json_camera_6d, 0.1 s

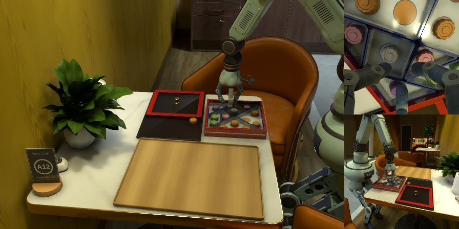R 238 -51 1501, 2 86 50, -89 25 -38, 33, tips 0 -24 147, 21 12 147, -21 13 147. Base. Camera 1538, -2 -86 -50
{"arm": {"position": [0.238, -0.051, 1.501], "rotation": [0.447, 0.442, -0.778, -0.894, 0.245, -0.375], "gripper": 0.033, "thumb": [0.000, -0.024, 0.147], "index": [0.021, 0.012, 0.147], "middle": [-0.021, 0.013, 0.147]}, "base": [0.000, 0.000, 0.000]}

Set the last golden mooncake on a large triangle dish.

{"arm": {"position": [0.196, -0.044, 1.488], "rotation": [0.432, 0.446, -0.784, -0.902, 0.237, -0.361], "gripper": 0.033, "thumb": [0.000, -0.024, 0.147], "index": [0.022, 0.012, 0.147], "middle": [-0.021, 0.012, 0.147]}, "base": [0.000, 0.000, 0.000]}
